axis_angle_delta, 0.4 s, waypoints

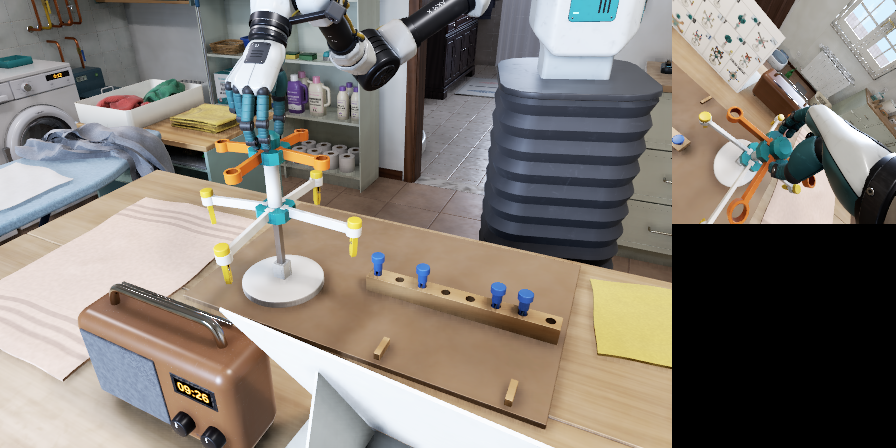R 524 -529 293, -2 -1 -100, 100 -7 -2, 49, tips 15 15 124, 24 79 126, 6 79 125, -10 40 66, -21 39 59. Base. Camera 1229 -238 553, -84 -23 -49, -24 97 -4

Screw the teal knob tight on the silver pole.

position: 0.2 -0.2 0.2; rotation: 0.01 -0.01 1.00 39.3; thumb: 0.0 0.0 0.0; ring: 0.0 0.0 0.0; little: 0.0 0.0 -0.1
base: 0.0 0.0 0.0
